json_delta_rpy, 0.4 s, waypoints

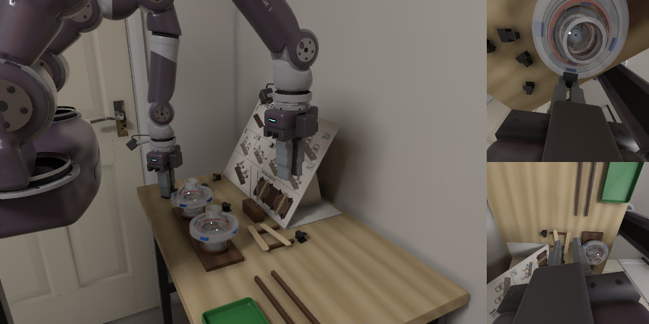R 485 -174 232, 1 0 -100, -96 -27 -1, 20. L 308 174 74, 0 0 -100, -69 -73 0, 11. Base. Camera 161 -704 483, 37 86 -35, 92 -40 -1

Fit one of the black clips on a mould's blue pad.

{"right": {"position": {"x": 0.7, "y": -0.9, "z": -0.4}}, "left": {"position": {"x": -0.1, "y": 0.8, "z": 0.0}, "rotation": {"roll": -0.1, "pitch": -0.1, "yaw": -0.2}, "grip": 0.29}}
